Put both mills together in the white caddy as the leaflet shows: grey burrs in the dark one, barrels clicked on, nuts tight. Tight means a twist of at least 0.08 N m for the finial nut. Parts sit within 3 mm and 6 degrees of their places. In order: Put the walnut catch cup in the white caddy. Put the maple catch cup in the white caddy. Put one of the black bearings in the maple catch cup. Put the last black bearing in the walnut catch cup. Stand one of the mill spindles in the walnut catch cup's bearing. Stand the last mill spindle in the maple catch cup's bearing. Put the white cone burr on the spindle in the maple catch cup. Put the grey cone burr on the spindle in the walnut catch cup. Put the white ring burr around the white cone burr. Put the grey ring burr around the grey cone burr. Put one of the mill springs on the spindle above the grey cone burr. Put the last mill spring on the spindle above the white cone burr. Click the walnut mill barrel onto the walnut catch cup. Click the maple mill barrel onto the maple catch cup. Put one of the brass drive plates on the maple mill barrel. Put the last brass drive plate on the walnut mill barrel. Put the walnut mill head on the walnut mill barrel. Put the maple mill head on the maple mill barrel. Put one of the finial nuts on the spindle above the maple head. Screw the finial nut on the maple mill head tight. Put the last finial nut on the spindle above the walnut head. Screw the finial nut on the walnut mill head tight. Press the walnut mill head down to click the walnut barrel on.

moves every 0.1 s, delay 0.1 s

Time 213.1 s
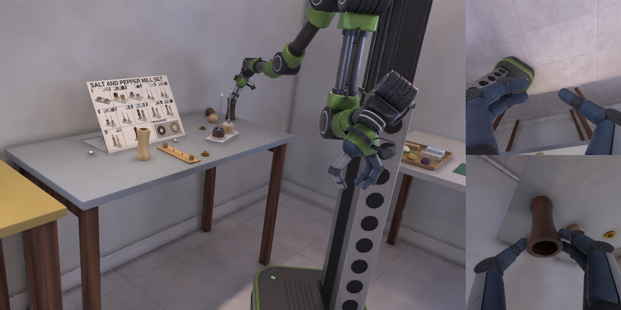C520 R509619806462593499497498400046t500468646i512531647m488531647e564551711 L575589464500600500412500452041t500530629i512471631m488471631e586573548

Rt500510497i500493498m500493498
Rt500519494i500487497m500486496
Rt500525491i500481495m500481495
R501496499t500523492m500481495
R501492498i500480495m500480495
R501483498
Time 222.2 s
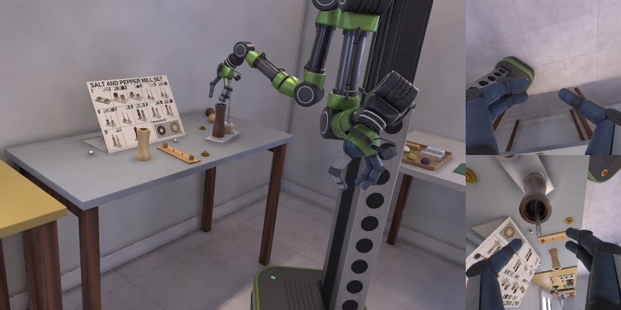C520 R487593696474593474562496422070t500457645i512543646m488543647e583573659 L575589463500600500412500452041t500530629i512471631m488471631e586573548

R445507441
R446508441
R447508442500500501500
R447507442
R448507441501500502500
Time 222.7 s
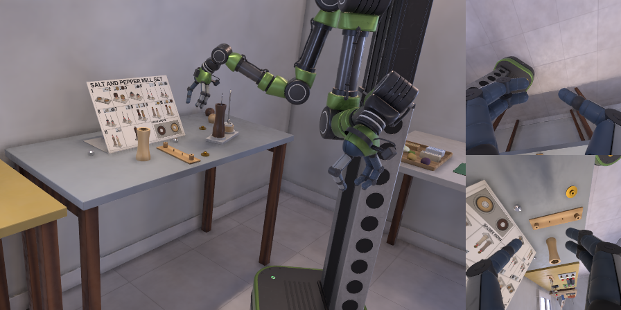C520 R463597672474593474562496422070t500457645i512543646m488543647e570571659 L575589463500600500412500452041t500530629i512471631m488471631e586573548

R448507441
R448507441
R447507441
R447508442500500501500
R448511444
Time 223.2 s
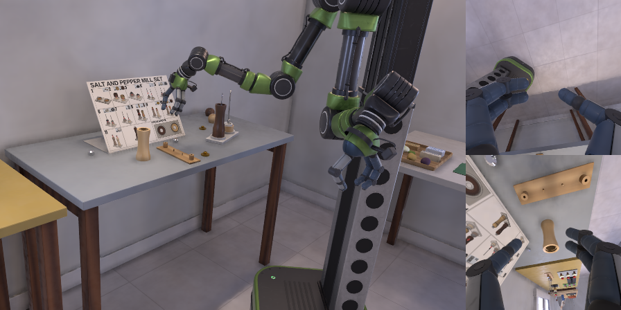C520 R440600648473593475562498422070t500457645i512543646m488543647e551565654 L575589463500600500412500452041t500530629i512471631m488471631e586573548

R452514448
R465518461
R480521477500500501500
R493517491
hold
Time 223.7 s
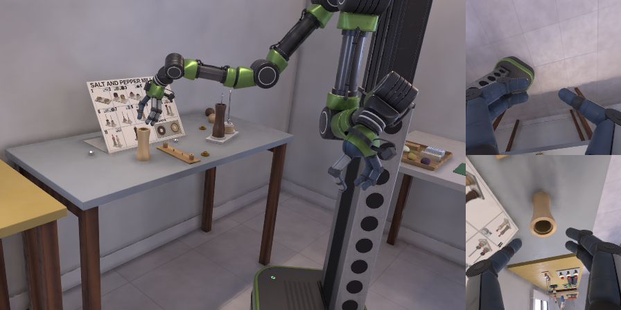C520 R422607629472593476562498422070t500457645i512543646m488543647e533554646 L575589463500600500412500452041t500530629i512471631m488471631e586573548

hold
hold
hold
hold
hold
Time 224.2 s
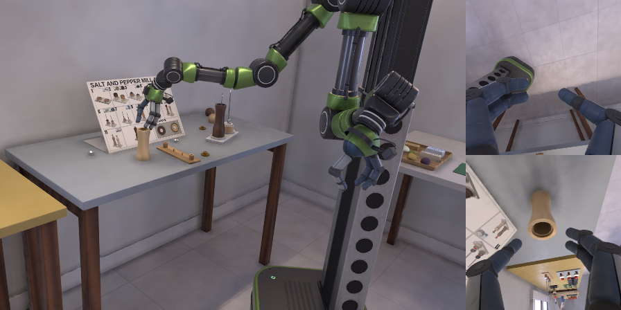C520 R422609628472593476562498422070t500457645i512543646m488543647e533554645 L575589463500600500412500452041t500530629i512471631m488471631e586573548

hold
R501499502
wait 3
R501505501t500498500i500501500m500501500
R501512502
R501518502
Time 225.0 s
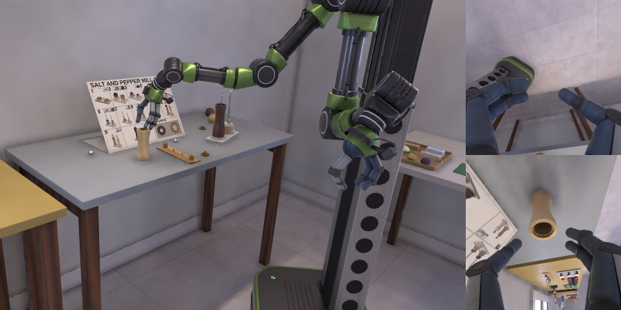C520 R421610629472593476562498422070t500456645i512543646m488543647e533554645 L575589463500600500412500452041t500530629i512471631m488471631e586573548

R501521502500500501500
R501519501
R502516501
R501510501
R501504501
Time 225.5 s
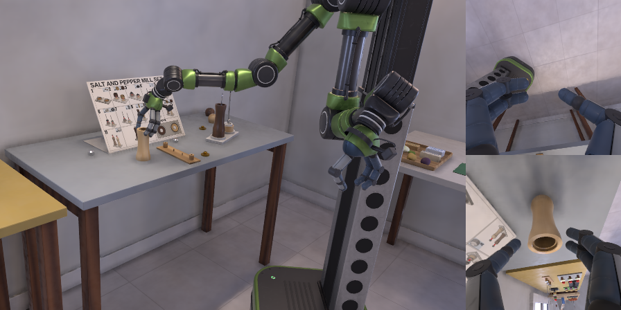C520 R422617629471593476562499422072t500455645i512544646m488543646e533554645 L575589463500600500412500452041t500530629i512471631m488471631e586573548

hold
hold
Rt500505500i500496500m500496500
Ri500495500m500495500
Rt500505500i500495500m500495500
Rt500505500i500495500m500495500
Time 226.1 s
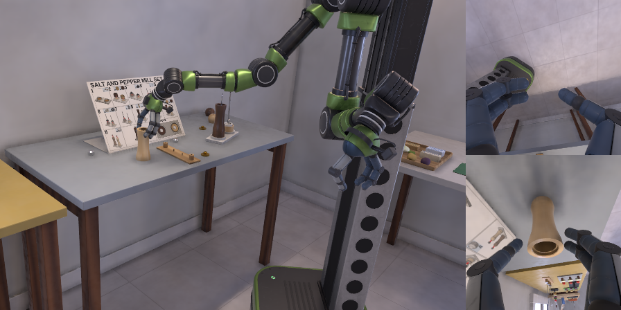C520 R421619629471593476562499422065t500459645i512540646m488540646e533554645 L575589463500600500412500452041t500530629i512471631m488471631e586573548

Rt500505500i500495500m500495500
Rt500505500i500495500m500495500
Rt500505500i500495500m500495500
Rt500505500i500495500m500495500
Rt500505500i500495500m500495500
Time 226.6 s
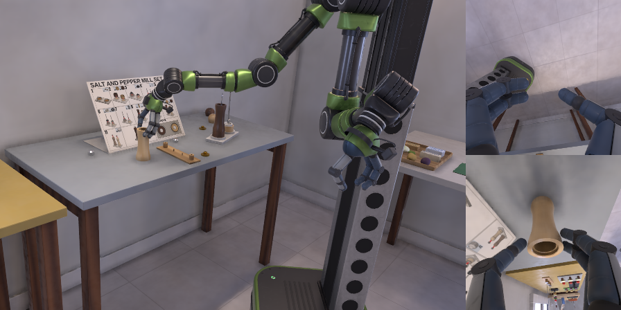C520 R422619629471593476562499422052t500465645i512534646m488534647e533554645 L575589463500600500412500452041t500530629i512471631m488471631e586573548

Rt500505500i500495500m500495500
Rt500505500i500495500m500499500
Rt500500501i500500501
Rt500508498i500494499m500493499
Rt500517495i500486497m500485497
Rt500524491i500481494m500480494
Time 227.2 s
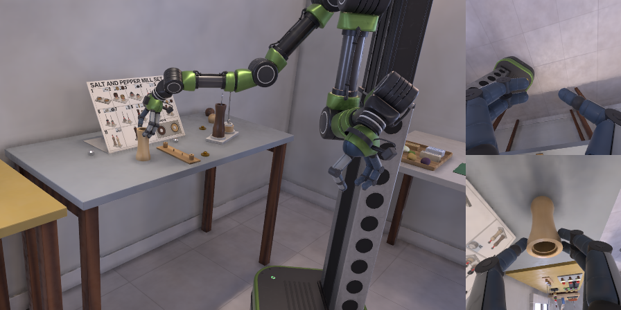C520 R422619629471593476562499422045t500469645i512530647m488531647e533554645 L575589463500600500412500452041t500530629i512471631m488471631e586573548

R501497500
R501493500t500523492i500480494m500479494
R501483500
R503473503i500481495
R510462515500501500500
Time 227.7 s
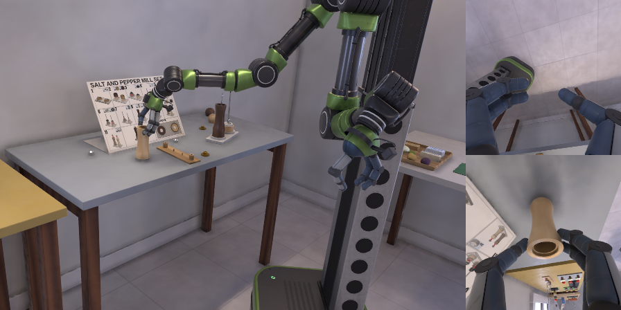C520 R421616629471593476562499422042t500471644i512529646m488531646e533554645 L575589463500600500412500452041t500530629i512471631m488471631e586573548

R520457529500503500500
R530457544500504500500
R538460554500505500500
R542463560500505500500
R544465561500505499500
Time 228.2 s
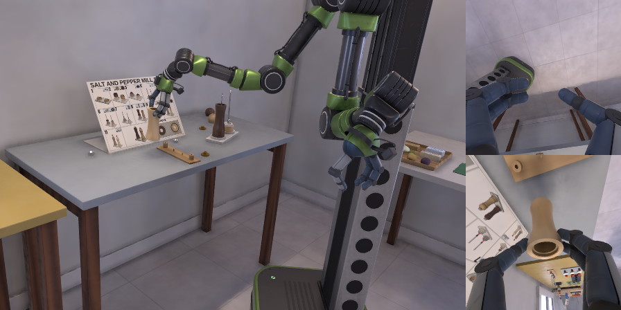C520 R431599643470593477558499419042t500471644i512529646m488531646e542560650 L575589463500600501412500452041t500530629i512471631m488471631e586573548

R543465561500505499500
R543466560500505499500
R543465560500505500500
R543465561500505500500
R544466562500505500500
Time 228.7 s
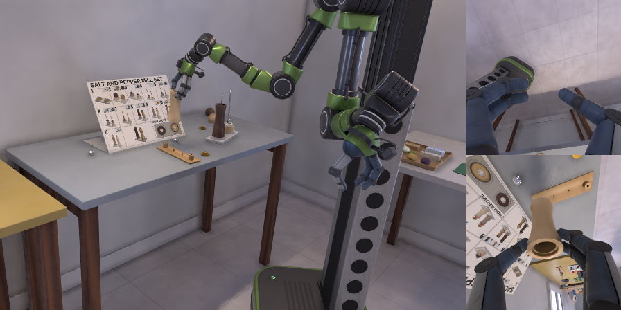C520 R449585667468592479552499415042t500471644i512529646m488531646e554566658 L575589463500600500412500452041t500530629i512471631m488471631e586573548

R544466562500505499500
R544466562500505499500
R544466561500505499500
R545466560500505500500
R547466560501505500500
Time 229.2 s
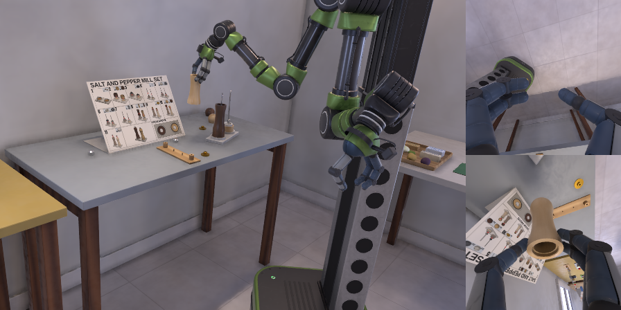C520 R467571692467592481546499411042t500471644i512529646m488531646e561568665 L575589463500600500412500452041t500530629i512471631m488471631e586573548

R549468559501505500500
R550470558501506499500
R552472556500506499500
R554475554500507499500
R556478551500507500500
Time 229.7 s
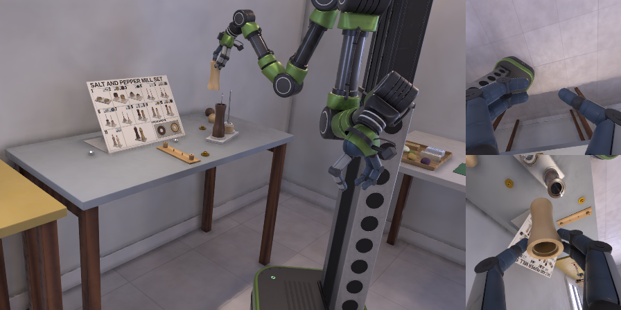C520 R487559716466593484539499408042t500471644i512529646m488531646e563568673 L575589463500600500412500452041t500530629i512471631m488471631e586573548

R553484547500507500500
R541496535500505500500
R526509521
R512512509
hold
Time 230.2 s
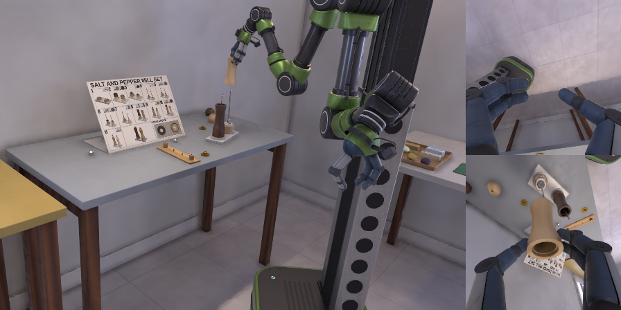C520 R505556731464592486532499405042t500471644i512529646m488531646e568568679 L575589464500600500412500452041t500530629i512471631m488471631e586573548

hold
hold
R502499500500501500500
R502499500
hold
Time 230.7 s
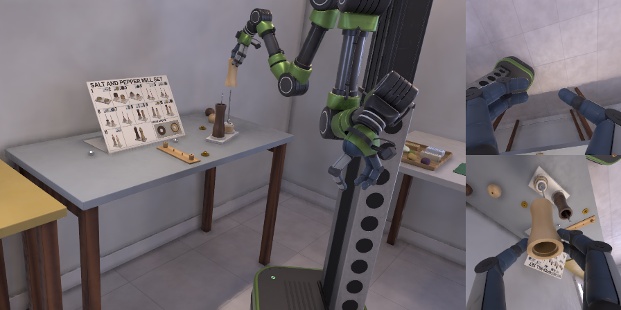C520 R505557732465593487532499405042t500471644i512529646m488531646e569568678 L575589463500600500412500452041t500530629i512471631m488471631e586573548

R501505500500500499500
R501514501500500497500
R501527501500500496500t500522493i500480494
R501540500
R501550499
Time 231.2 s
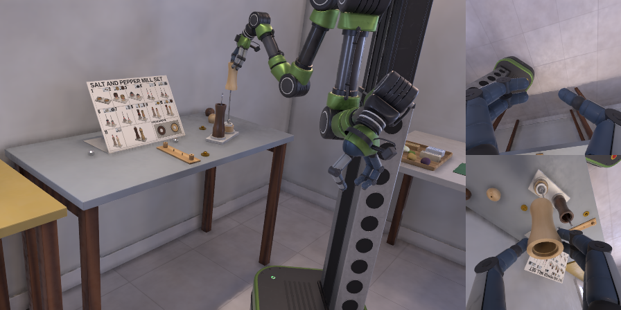C520 R505563732467594487531497405042t500471644i512529646m488531646e570569677 L575589463500600500412500452041t500530629i512471631m488471631e586573548

R501556497
R501557497
R501556497
R501553497
R502548497
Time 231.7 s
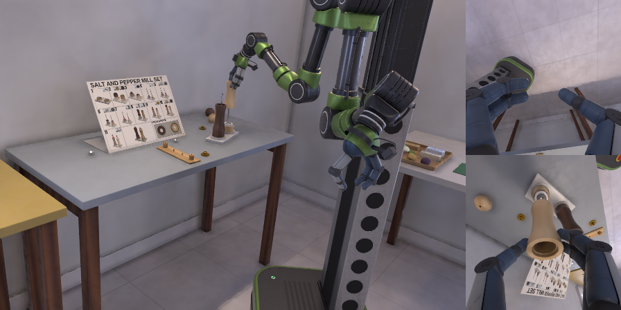C520 R505586731468594486531497405042t500471644i512529646m488530646e579572666 L575589463500600500412500452041t500530629i512471631m488471631e586573548

R502540497
R502531498
R501521499
R501511500
hold
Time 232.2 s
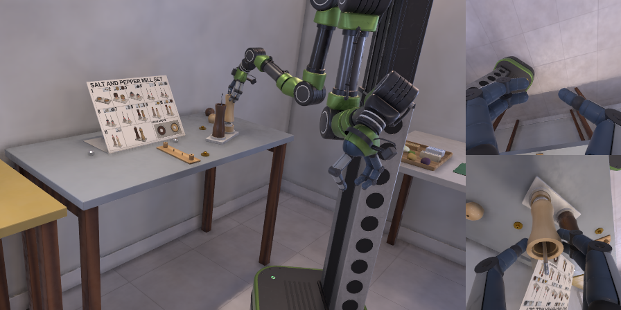C520 R505601730468594487531497405041t500471644i512529646m488530646e584573661 L575589463500600500412500452041t500530629i512471631m488471631e586573548

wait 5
R501499499
hold
hold
R501500500
R501503500501500499500
R500505500502500498500
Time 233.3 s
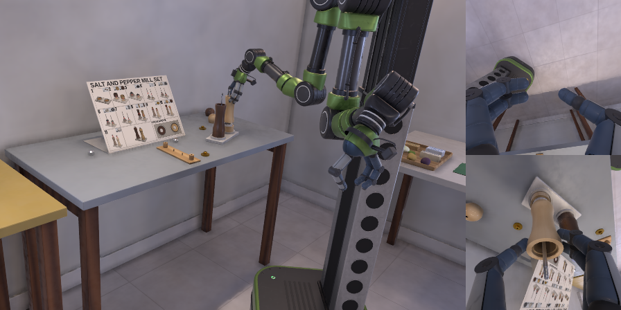C520 R505601730468594487531497405041t500471644i512529646m488530646e585573660 L575589463500600500412500452041t500530629i512471631m488471631e586573548

R500507499502500498500
R500507499
R501507500
R501507500
R501507500
